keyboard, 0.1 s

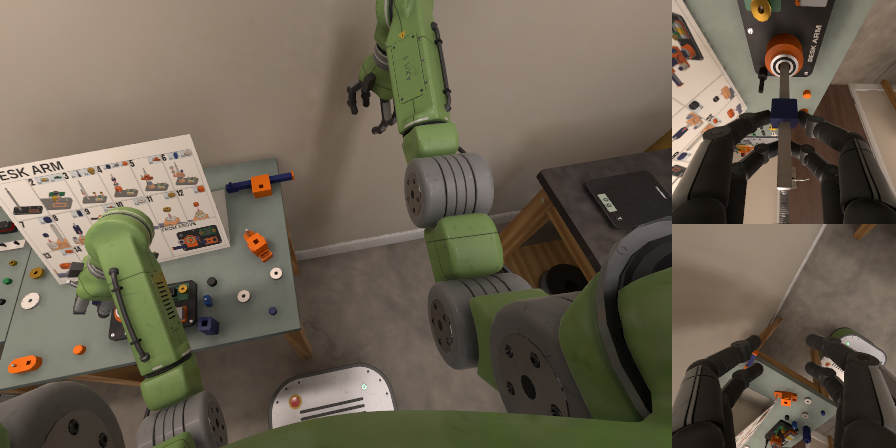R 80 525 580, -11 99 12, 67 16 -72, 49, tips 19 -33 146, 18 32 147, -18 33 147, -18 -34 147. L -487 638 193, -63 76 -14, 20 -1 -98, 22, tips 19 19 146, 18 -19 146, -18 -5 142, -18 7 142. Base. Camera 785, 0 87 49, 100 0 0

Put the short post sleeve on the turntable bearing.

L> f14 x15
